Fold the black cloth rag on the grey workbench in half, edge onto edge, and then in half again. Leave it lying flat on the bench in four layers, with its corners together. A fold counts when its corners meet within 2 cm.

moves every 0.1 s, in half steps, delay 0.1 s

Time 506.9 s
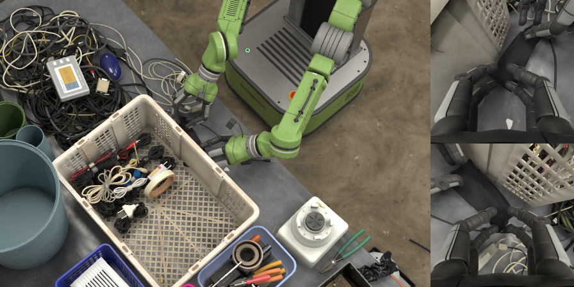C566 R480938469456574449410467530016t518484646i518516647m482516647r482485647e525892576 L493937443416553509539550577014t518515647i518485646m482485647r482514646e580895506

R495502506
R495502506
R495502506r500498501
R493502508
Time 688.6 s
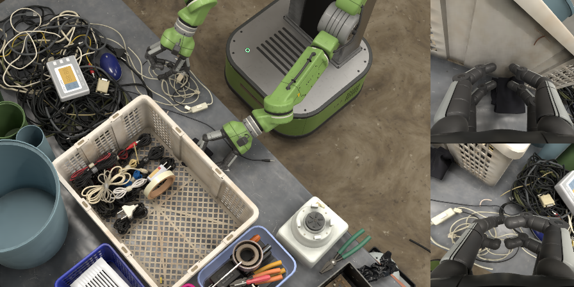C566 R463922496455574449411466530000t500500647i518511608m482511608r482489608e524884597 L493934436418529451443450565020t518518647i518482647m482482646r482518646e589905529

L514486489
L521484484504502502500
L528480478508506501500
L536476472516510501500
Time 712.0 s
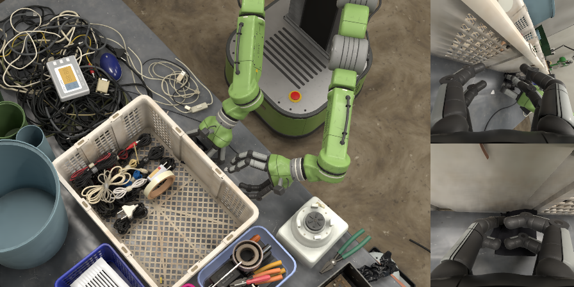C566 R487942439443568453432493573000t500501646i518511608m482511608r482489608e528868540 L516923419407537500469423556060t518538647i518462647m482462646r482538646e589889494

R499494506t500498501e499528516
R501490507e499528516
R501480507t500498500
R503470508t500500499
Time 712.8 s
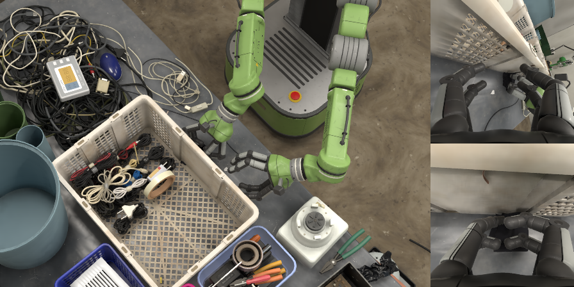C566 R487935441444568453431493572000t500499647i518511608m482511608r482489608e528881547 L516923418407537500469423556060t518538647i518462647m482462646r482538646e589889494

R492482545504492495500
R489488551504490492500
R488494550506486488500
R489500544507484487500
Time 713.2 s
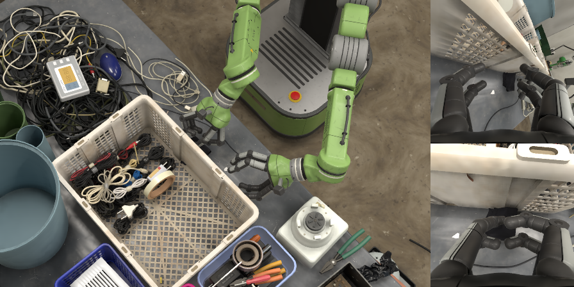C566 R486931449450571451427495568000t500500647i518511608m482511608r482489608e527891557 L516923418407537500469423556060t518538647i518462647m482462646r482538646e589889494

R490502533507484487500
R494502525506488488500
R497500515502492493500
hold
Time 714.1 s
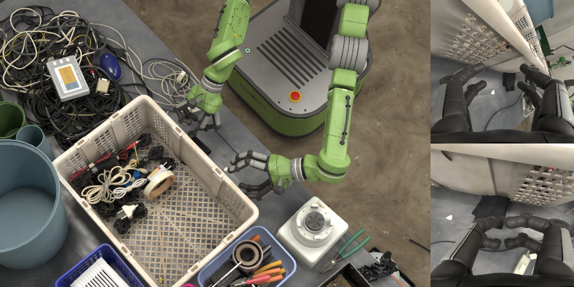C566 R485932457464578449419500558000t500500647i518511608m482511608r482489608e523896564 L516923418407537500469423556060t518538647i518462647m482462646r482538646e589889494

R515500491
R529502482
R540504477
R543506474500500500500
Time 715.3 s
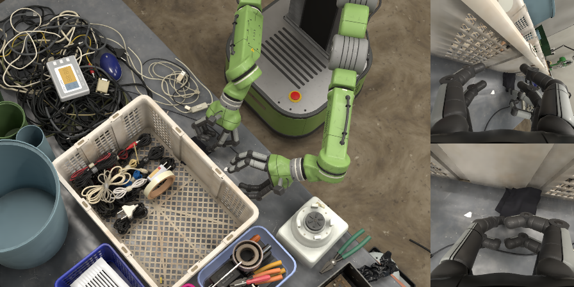C566 R498939448464578450419500558000t500500647i518511608m482511608r482489608e528891557 L516923418407537500469423556060t518538647i518462647m482462646r482538646e589889494

hold
hold
hold
R500502503
R500506503
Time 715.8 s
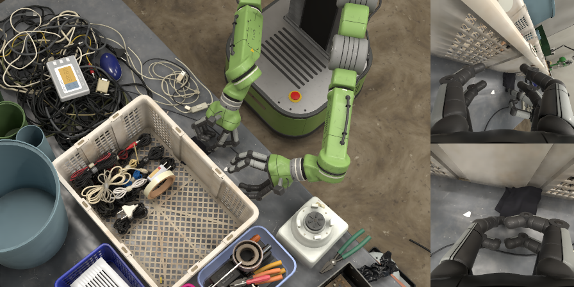C566 R497940448464578450419500558000t500500647i518511608m482511608r482489608e528891557 L516923418407537500469423556060t518538647i518462647m482462646r482538646e589889494

hold
R501502502
hold
R500500503
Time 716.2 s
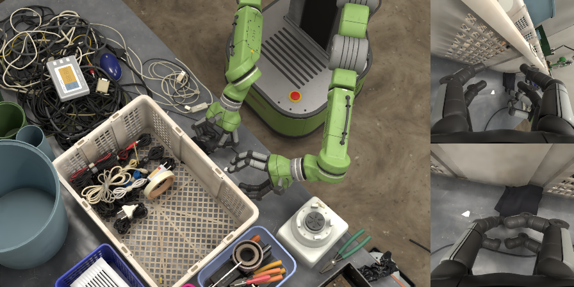C566 R498941448464578450419500558000t500500647i518511608m482511608r482489608e528891557 L516923418407537500469423556060t518538647i518462647m482462646r482538646e589889494

R498500501500500500500
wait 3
R500500503
hold
hold
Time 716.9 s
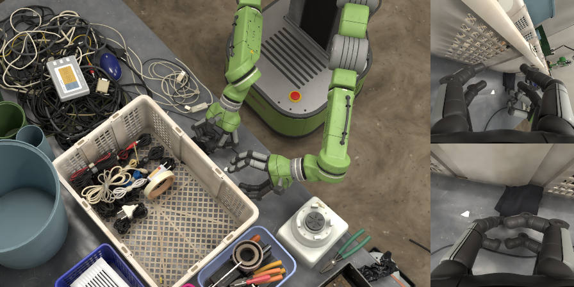C566 R497942448464578450419500558000t500500646i518511608m482511608r482489608e528891557 L516923419407537500469423556060t518538647i518462647m482462646r482538646e589889494

hold
R501500502
hold
R502500499t500499501
R499500496
R499500493
R499500493t500498501
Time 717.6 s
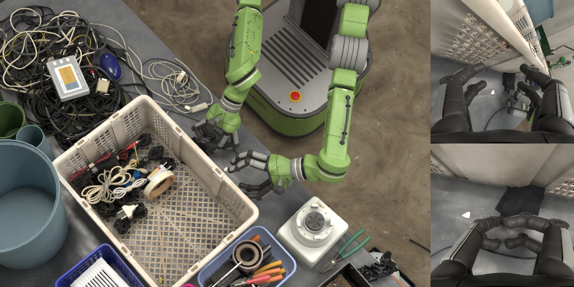C566 R497942447464578450419499558000t500501646i518511608m482511608r482489608e528890556 L516923419407537500469423556060t518538647i518462647m482462646r482538646e589889494

R501500494
R501500494t500497501
R501500494
R501500494
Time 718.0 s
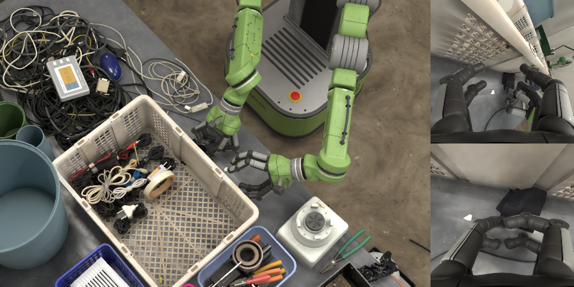C566 R497942445464578450419499558000t501501647i518511608m482511608r482489608e528889554 L516923419407537499469423556060t518538647i518462647m482462646r482538646e589889494

Rt499497501
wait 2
R500496503
R500494503t499496501
R500488503
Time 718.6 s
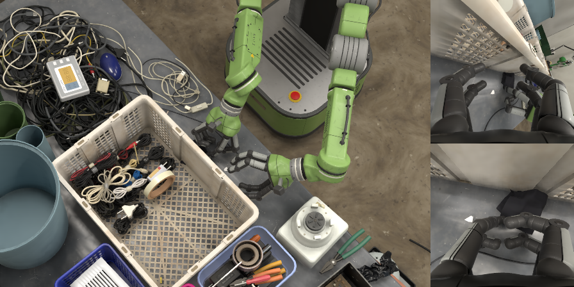C566 R498942445464579450419499558000t500500647i518511608m482511608r482489608e528888553 L516923419407537500469423556060t518538647i518462647m482462646r482538646e589889494

R500482503
R495474506t500501500
R490470513t501502499
R482472519t501503499
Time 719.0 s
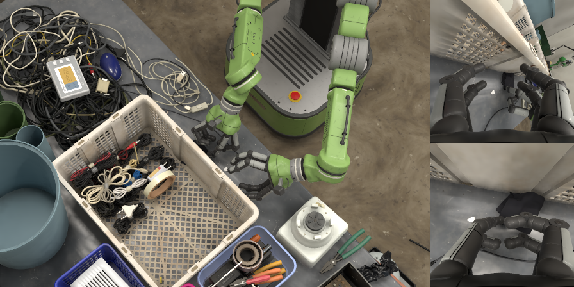C566 R497939445464579450419500558000t499497648i518511608m482511608r482489608e528888554 L516923418407537500469423556060t518538647i518462647m482462646r482538646e589889494

R477478526
R472488532
R469494535
R474496528
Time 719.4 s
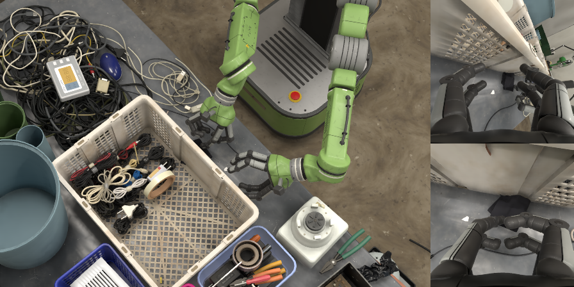C566 R493935450464579450419500558000t500500647i518511608m482511608r482489608e526892558 L516923418407537500469423556060t518538647i518462647m482462646r482538646e589889494

R483498521
hold
hold
hold
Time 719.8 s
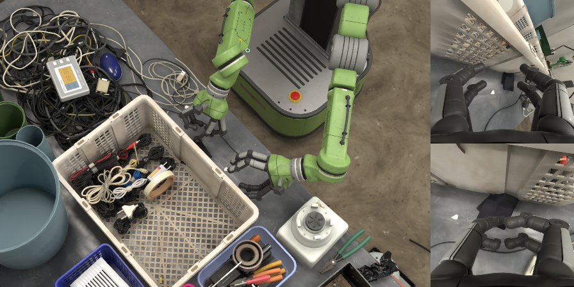C566 R489934454464579450419500558000t500500647i518511608m482511608r482489608e524894561 L516923419407537500469423556060t518538647i518462647m482462646r482538646e589889494

R500498503
hold
R496496498497504502500
R494494492494508505500
R487492483489514509500
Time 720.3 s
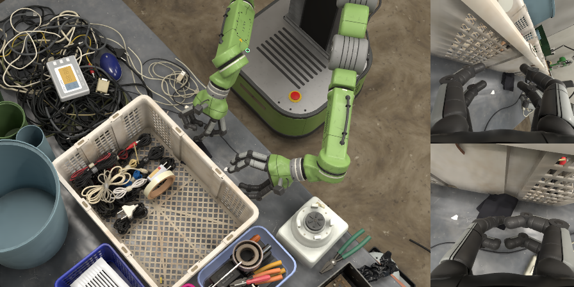C566 R488934454463578450419500559000t500500647i518511608m482511608r482489608e524894561 L516923419407537500469423556060t518538647i518462647m482462646r482538646e589889494

R480490478486516511500
R479494476487516510500
R481500479491510507500
R485506484494506505500
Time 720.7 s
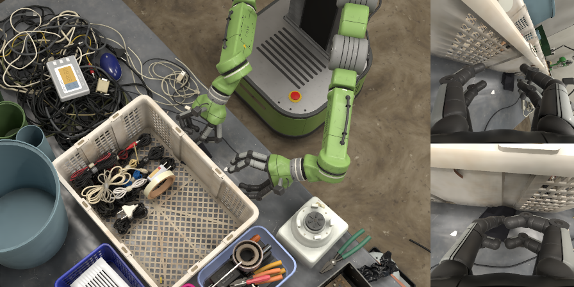C566 R485933449453571448426500567000t500500647i518511608m482511608r482489608e525892558 L516923418407537499469423556060t518538647i518462647m482462646r482538646e589889494

R489510489
R492512496
R494512499
R498514504
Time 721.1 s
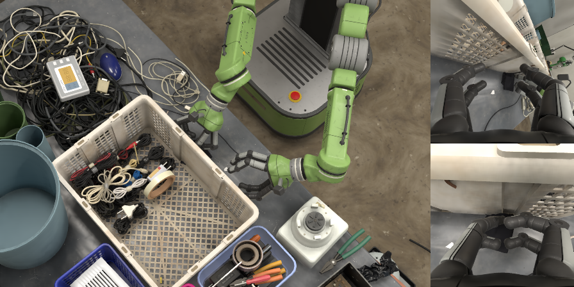C566 R482935446450569448428500569000t500500647i518511608m482511608r482489608e525889556 L516923418407537499469423556060t518538647i518462647m482462646r482538646e589889494

R498512504
R498512504
R500512503
R500508503
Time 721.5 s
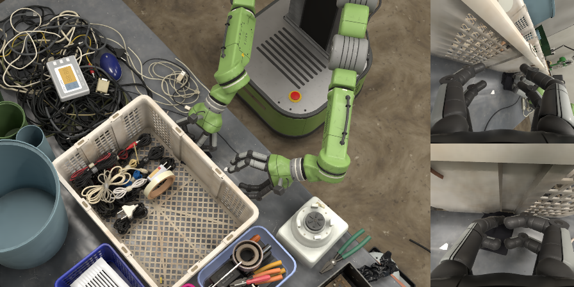C566 R481938446450569448428500569000t500500647i518511608m482511608r482489608e524890556 L516923418407537500469423556060t518538647i518462647m482462646r482538646e589889494

R500506503
hold
hold
hold
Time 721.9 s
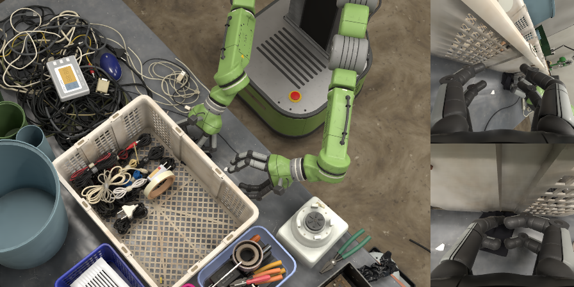C566 R481940446450569448428500569000t500500647i518511608m482511608r482489608e524890555 L516923418407537500469423556060t518538647i518462647m482462646r482538646e589889494

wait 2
R501502502
hold
R500502503
R500500503
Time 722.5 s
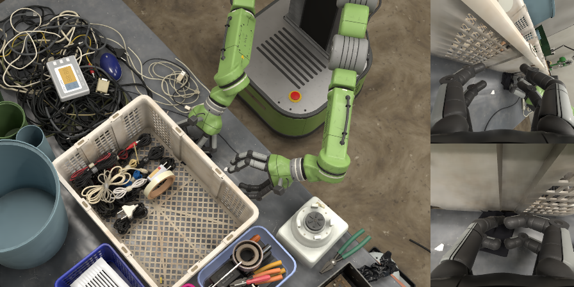C566 R481941446450569448428500569000t500500647i518511608m482511608r482489608e524889555 L516923418407537500469423556060t518538647i518462647m482462646r482538646e589889494

hold
R501500504
hold
R502500506
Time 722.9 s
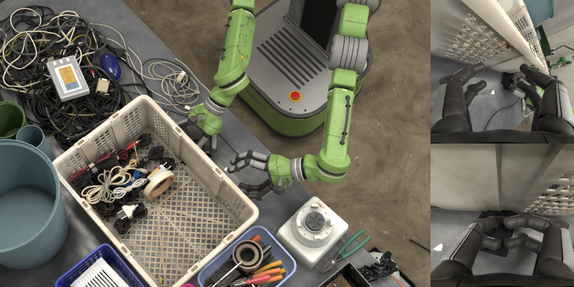C566 R481941446450569448428500569000t500500647i518511608m482511608r482489608e524890555 L516923418407537500469423556060t518538647i518462647m482462646r482538646e589889494

R502500506
R501500507
R501500507
hold
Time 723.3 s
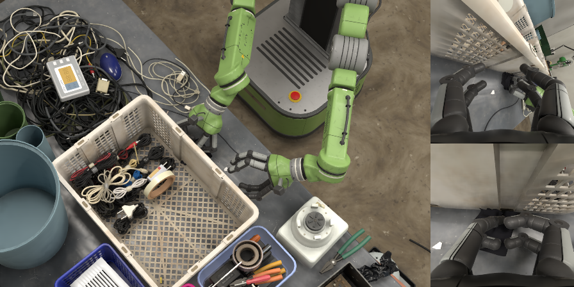C566 R482941447450569448428500569000t500500647i518511608m482511608r482489608e525890556 L516923418407537500469423556060t518538647i518462647m482462646r482538646e589889494

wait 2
R500496503
R500494503t499500500
R501488504
R501482504
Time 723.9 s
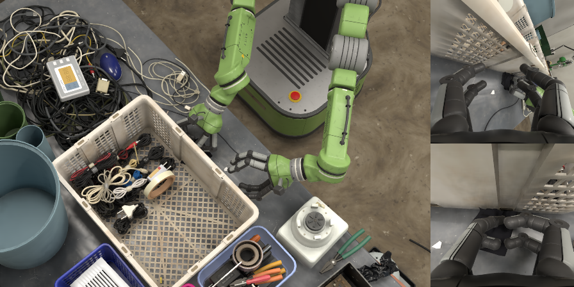C566 R482941447450569448428500569000t500500647i518511608m482511608r482489608e525891557 L516923418407537500469423556060t518538647i518462647m482462646r482538646e589889494

R501472507
R501462512
R499458521
R495460532
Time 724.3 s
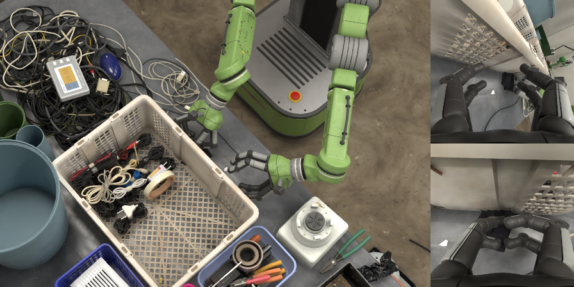C566 R482936448450569448428500569000t500500647i518511608m482511608r482489608e525892558 L516923418407537500469423556060t518538647i518462647m482462646r482538646e589889494

R490464549
R485470562500498500500
R480476569500496500500
R475482572500492500500
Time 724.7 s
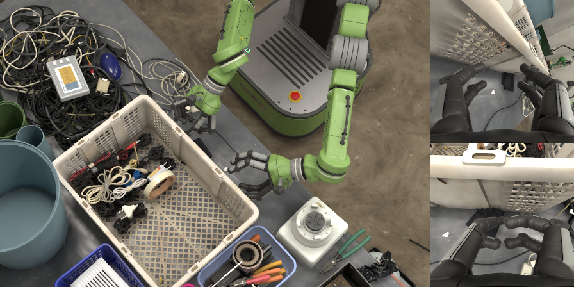C566 R480929457450569447427500568000t500500647i518511608m482511608r482489608e525898566 L516923418407537500469423556060t518538647i518462647m482462646r482538646e589889494

R472486572501490502500
R473490569501490502500
R479494554500492500500
R484496538500494500500
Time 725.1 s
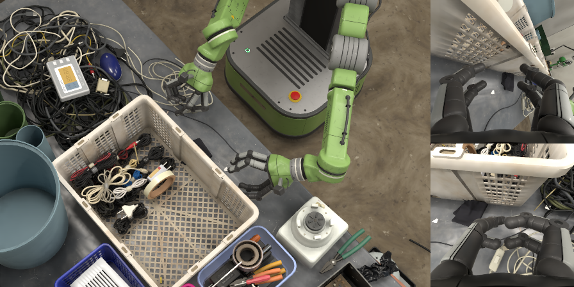C566 R475926472454569444423500563000t500500647i518511608m482511608r482489608e523904579 L516923419407537500469423556060t518538647i518462647m482462646r482538646e589889494

R492496519
hold
hold
hold
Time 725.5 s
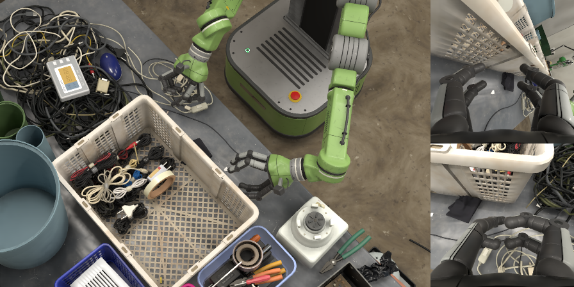C566 R473926476455569443421500561000t500500647i518511608m482511608r482489608e523906583 L516923418407537500469423556060t518538647i518462647m482462646r482538646e589889494

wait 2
R500500503
hold
R498500501
hold
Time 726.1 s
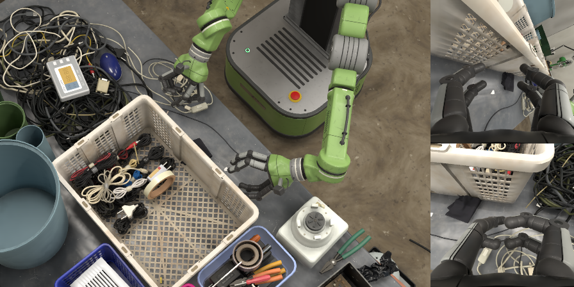C566 R473926476455569443421500561000t500500647i518511608m482511608r482489608e523906583 L516923419407537500469423556060t518538647i518462647m482462646r482538646e589889494

hold
R507500489498500501500
R515502473498502501500
R526502449498504501500
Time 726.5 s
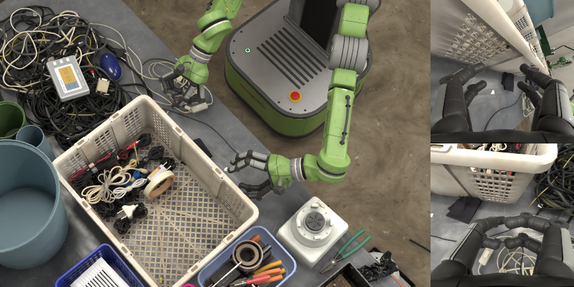C566 R474926475455568443421499561000t500500647i518511608m482511608r482489608e523906582 L516923419407537499469423556060t518538647i518462647m482462646r482538646e589889494

R536502429498504501500
R542506420498504501500
R541508423500506500500
R539508429
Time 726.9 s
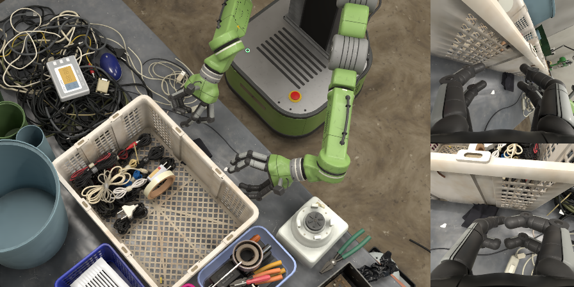C566 R481928460452568444423499564000t500500647i518511608m482511608r482489608e524901571 L516923418407537499469423556060t518538647i518462647m482462646r482538646e589889494

R533510434497502500500
R529514440
R526514445498502501500
R520516451
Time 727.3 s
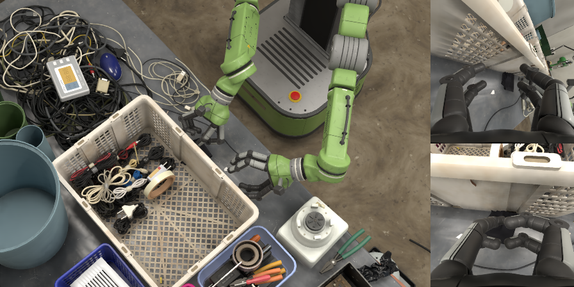C566 R487930446451568445425499566000t500500647i518511608m482511608r482489608e526892559 L516923419407537499469423556060t518538647i518462647m482462646r482538646e589889494

R514520459
R508522474
R502518486
R499514496
